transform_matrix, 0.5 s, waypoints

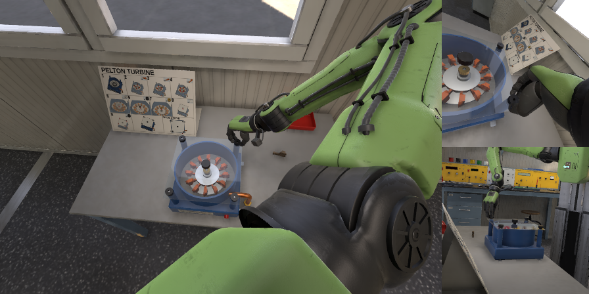R 386 -334 175, -1 1 -100, 98 21 -1, 17, tips 14 29 124, 24 62 125, 6 61 125, -11 43 55. Base. Head -37 57. Camera 105 -43 758, 43 -33 -84, -61 -80 0
matrix: -0.214 0.977 -0.012 0.386 0.977 0.214 0.009 -0.334 0.011 -0.010 -1.000 0.175; gripper: 0.017; thumb: 0.014 0.029 0.124; index: 0.024 0.062 0.125; middle: 0.006 0.061 0.125; ring: -0.011 0.043 0.055
base: 0.000 0.000 0.000
head: -0.651 1.000

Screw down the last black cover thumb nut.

matrix: 0.096 0.994 -0.054 0.385 0.995 -0.096 0.006 -0.333 0.001 -0.054 -0.999 0.175; gripper: 0.003; thumb: 0.019 0.051 0.117; index: 0.022 0.052 0.122; middle: 0.006 0.053 0.122
